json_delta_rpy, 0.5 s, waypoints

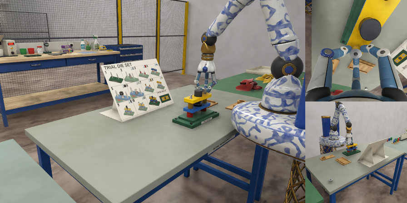R 416 5 149, 0 0 -100, 100 -6 0, 25, tips 0 -21 145, 18 10 145, -18 10 145. Base. Camera -200 1027 442, 66 -69 -30, -72 -70 1

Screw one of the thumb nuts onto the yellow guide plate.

{"arm": {"position": {"x": -0.6, "y": -0.7, "z": -3.0}, "rotation": {"roll": 0.0, "pitch": -0.1, "yaw": -1.0}, "grip": 0.07, "thumb": {"thumb_x": 0.0, "thumb_y": 10.1, "thumb_z": -4.6}, "index": {"index_x": -12.4, "index_y": -7.4, "index_z": -6.7}, "middle": {"middle_x": 11.9, "middle_y": -7.1, "middle_z": -5.9}}}
